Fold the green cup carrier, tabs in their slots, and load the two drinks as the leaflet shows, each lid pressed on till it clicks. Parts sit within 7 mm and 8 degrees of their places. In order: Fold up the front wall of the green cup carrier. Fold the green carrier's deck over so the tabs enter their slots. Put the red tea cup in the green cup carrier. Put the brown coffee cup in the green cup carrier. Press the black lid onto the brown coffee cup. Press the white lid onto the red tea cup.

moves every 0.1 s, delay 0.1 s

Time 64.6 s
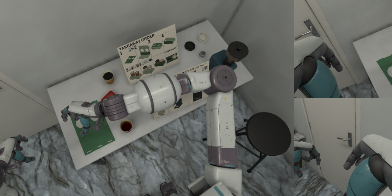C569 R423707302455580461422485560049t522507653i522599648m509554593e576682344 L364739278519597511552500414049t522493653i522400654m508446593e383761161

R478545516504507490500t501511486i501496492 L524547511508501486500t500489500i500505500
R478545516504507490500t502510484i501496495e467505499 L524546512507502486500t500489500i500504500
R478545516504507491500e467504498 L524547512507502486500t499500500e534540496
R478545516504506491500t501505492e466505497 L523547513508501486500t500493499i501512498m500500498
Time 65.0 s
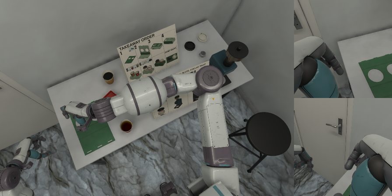C569 R414725308463587469426492567031t524521639i524592636m509554593e563684343 L375758283538590521549499413033t522480653i522407654m508446593e395776159

R478547516504506490500t500502498e463508496 L525550512508501486500t500499500i500501500m500499500
R477545516504507491500t500505499i500496499m500500498e464507495 L524547513508501487500t501496500
R478544516504507491500t500500499i500501500m499500500 L524547512507501487500t500495500i500501500m500500501
R478546517504507491500t500501500i500499500m499500500 L524548512507501488500t501486498i502514498m500500496
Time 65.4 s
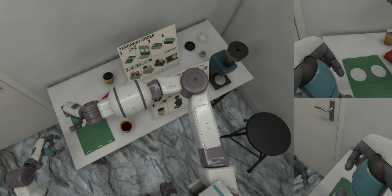C569 R406744315472593476431498573025t524525635i525589635m509554592e549687341 L385777289554579529548500412029t522477653i522410654m508445593e409792158

R478545517504506491500t500500499i499502501m500500501e462512491 L523546511506501490500t500499500i500499500m500501500
R478546517505506491500i500501500e461511489 L520543511504500492500i499494501m500500501
R477545516505507491500e460513487 L517537509503500495500
R477546516504507490500e456516484 L513530506502500497500
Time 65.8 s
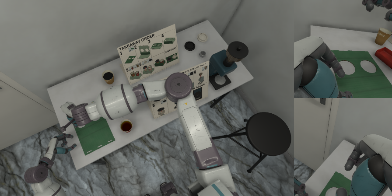C569 R397763322483597482438503578026t524526634i525590635m508554593e533693337 L394794294565568534547500412025t522474653i522411654m508446592e422801158

R477545516504507490500e457517482 L509521504
R477545517504506491500e457518480 L505514503
R477546517505506492500e458522478 L503508501
R478546516504506492500e459524476
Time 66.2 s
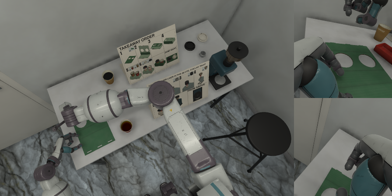C569 R388782329495599487446508584026t524526634i525591635m508554593e516701329 L397802296566567535547500412027t522475653i522409655m508446593e426803158

R480545515504505493500e464527476
R484542514503504495500e470526478
R488536512e482531484
R492528510502501499500e490534488
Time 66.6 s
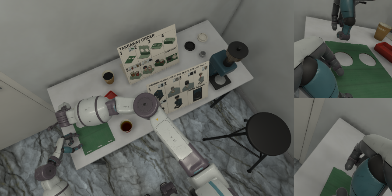C569 R381799335504600491452510587026t524526634i525591635m508554593e503712320 L397803295566567535547500412027t522475653i522409655m508446593e425803158

R496523507e497534492
R497515504e500525495
hold
hold
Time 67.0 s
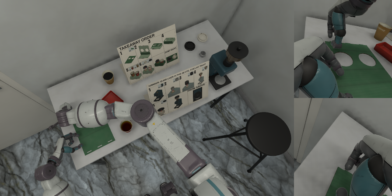C569 R380808338505600492453509588026t524526634i525591635m508554593e502722317 L397803296566567535547500412027t522475653i522409655m508446593e426803158

hold
hold
L500501500
L501509502
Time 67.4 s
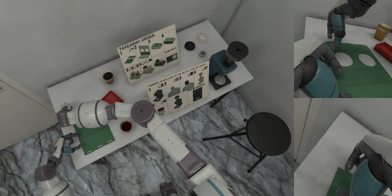C569 R380808338504600492453509588026t524526634i525591635m508554593e503722317 L397802295566567535547500412027t522475653i522409655m508446593e426803158

L502518503
L503521503
L501518502
L501516501
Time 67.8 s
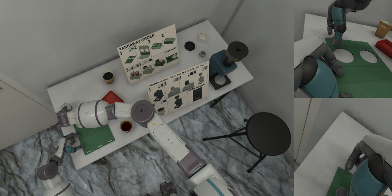C569 R380807338504600493453509588026t524526634i525591635m508554593e503722317 L398808297566566535547501412027t523476653i523410654m508446593e427804158

R499502501 Lt497499500
L502514501t495499500i497498500
Lt494499500i497497500
Lt493499500i496497500
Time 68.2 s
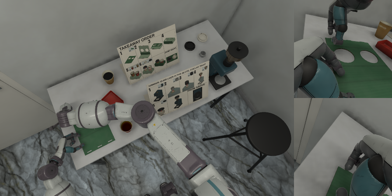C569 R380808337504600493453509588026t524526634i525591635m508554593e502722317 L398808296566566536546502411027t526476653i524411654m508446593e427804158

Lt492499500
Lt491499500i495496500
Lt491499500
Lt490499500
R499502502
R500503504 Lt490499500i496496501
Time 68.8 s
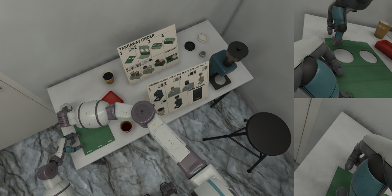C569 R380807337504600493453509588026t524526634i525591635m508554593e503722317 L398808296566566535546501411027t524475654i522410654m508446593e427804159

R501504506e504506502 Lt489499500
R501504507e503509501 Li496496501
R501505506e504508501 Lt489500499
R500503507e504505501 Lt488500498i495495500
